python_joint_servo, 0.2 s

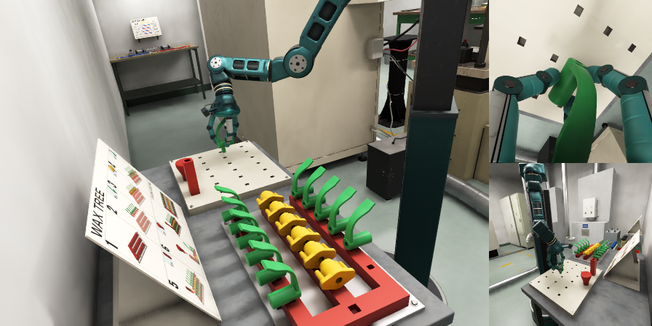R joints -11 25 73 37 -111 62, 493 154 954, 14 8 -99, 72 -69 5, 35, tips 0 -23 153, 23 13 155, -24 14 154. Torso joints 843. Base. Camera -58 1035 1369, 43 -78 -44, -90 -43 -13
arm.servo_j([-0.197, 0.441, 1.268, 0.649, -1.936, 1.076])
arm.gripper.move(0.035)
arm.move_thumb(0.000, -0.023, 0.153)
arm.move_index(0.023, 0.013, 0.155)
arm.move_middle(-0.024, 0.014, 0.154)
torso.move(0.843)
base.move(0.000, 0.000, 0.000)

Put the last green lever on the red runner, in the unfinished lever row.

arm.servo_j([-0.324, 0.387, 1.386, 0.670, -1.944, 1.249])
arm.gripper.move(0.020)
arm.move_thumb(0.000, -0.006, 0.146)
arm.move_index(0.016, 0.009, 0.152)
arm.move_middle(-0.018, 0.010, 0.153)
